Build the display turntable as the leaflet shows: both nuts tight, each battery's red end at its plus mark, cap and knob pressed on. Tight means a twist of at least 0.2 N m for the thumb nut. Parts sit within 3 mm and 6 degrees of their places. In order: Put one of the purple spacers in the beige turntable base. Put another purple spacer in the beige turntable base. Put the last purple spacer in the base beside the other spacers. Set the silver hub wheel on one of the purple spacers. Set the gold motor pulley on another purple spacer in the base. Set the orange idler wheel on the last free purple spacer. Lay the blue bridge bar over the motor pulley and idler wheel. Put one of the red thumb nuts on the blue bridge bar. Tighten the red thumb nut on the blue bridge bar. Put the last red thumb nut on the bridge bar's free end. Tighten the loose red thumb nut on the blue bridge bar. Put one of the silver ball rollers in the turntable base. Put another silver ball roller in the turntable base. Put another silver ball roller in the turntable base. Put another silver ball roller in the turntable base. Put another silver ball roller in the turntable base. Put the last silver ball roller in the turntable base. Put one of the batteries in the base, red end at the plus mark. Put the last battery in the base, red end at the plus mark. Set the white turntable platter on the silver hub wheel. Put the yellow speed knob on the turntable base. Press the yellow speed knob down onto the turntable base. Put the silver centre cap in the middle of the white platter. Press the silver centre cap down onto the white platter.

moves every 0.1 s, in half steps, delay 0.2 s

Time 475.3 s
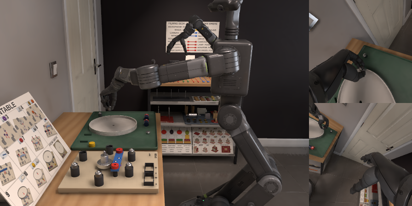C516 R534536681500600500403500524096t515488623i521606624m504606625r487607622l472604602e610528719 L435604603501600500589499454013t514468624i524440626m505440625r490457556l479459551e492544519

L499500398500498498500
L499498396500496498500e523492418
Re496502501 L501494396
L501494394500496500500
L497494399500496500500
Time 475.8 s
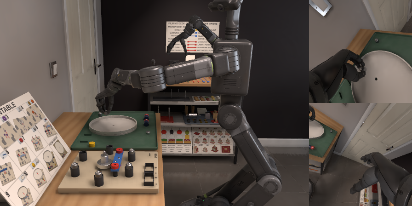C516 R534537681500600500403500524096t515488623i521606624m504606625r487607622l472604602e611528719 L435602577501600500590499457013t514468624i524440626m505440625r490457556l479458551e498542497

L498498401
L495492399500496500500
L495492399
L493494396500496500500e539486446
L495496395500496498500
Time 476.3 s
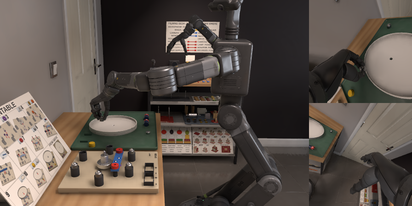C516 R534536680500600500403500524096t515488623i521606624m504606625r487607622l472604602e611527719 L434601550501600500592499460013t514468624i524440626m505440625r490457556l479458551e508540480

L497494395500496498500
L497492395500496500500
L497494395500496500500
L497494395500496500500
L495496397500496500500e533488471
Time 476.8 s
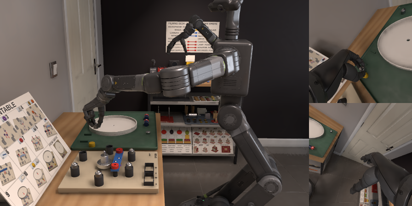C516 R534536680499600500403499524096t515488623i521606624m504606625r487607622l472604602e611528719 L432600523502600500593499463013t514468624i524440626m505440625r490457556l479458551e518538468

L493496398500496500500
L491496396500496500500t502483495m500505498
L492498400500496500500
L493498406500496500500
L494502426498496500500
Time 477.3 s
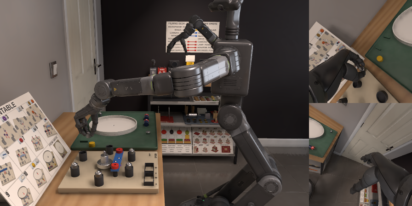C516 R534536680500600500403499524096t515488623i521606624m504606625r487607622l472604602e611528719 L431599496502600500594498466013t514468624i524440626m505440625r490457556l479458551e525537462

L495510450
L495514474500498500500
L498518490
L500516500
L500512502
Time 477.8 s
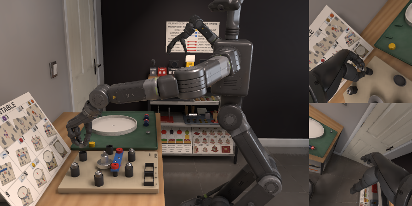C516 R534536680500600500403499524096t515488623i521606624m504606625r487607622l472604602e611528719 L429602481502600500595499469013t514468624i524440626m505440625r490457556l479458551e526538462

L500506502
hold
hold
hold
hold
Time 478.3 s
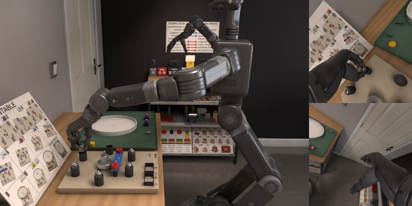C516 R534536680500600500403499524096t515488623i521606624m504606625r487607622l472604602e611528719 L429604482502600500595498469013t514468624i524440626m505440625r490457556l479458551e526539462

hold
L501498504
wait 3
L500500502
L500502502
L500504500
L502506500
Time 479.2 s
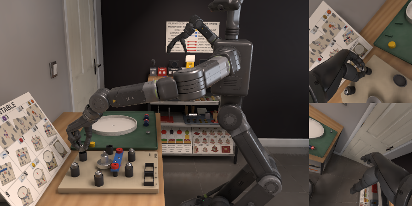C516 R534536680500600500403499524096t515488623i521606624m504606625r487607622l472604602e611528719 L429605482502600500595499469013t514468624i524440626m505440625r490457556l479458551e526539462

L502508500
L500508500
L500506500
L500506502
Lt503487496i498510497m501506498
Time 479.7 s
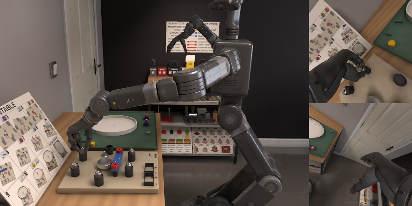C516 R534536680500600500403499524096t515488623i521606624m504606625r487607622l472604602e611528719 L429607482502600500595498469008t514465624i524442625m505441625r490457556l479458551e526539463

L500502502
Lm500506498
hold
hold
Lt502493498i499505498m500503499
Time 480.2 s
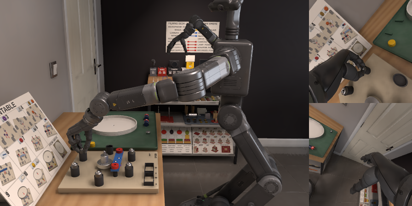C516 R534536680500600500403499524096t515488623i521606624m504606625r487607622l472604602e611528719 L429608482501600500595499469008t514465624i524443626m506441625r490457556l479458551e525540463

Lt501500500i500499500m501500500
Lt500501500m500499500
Lt500501500i500498500m500498500
L500500502t500502500i500498500m500497500
Lt500502500i500497500m500496500
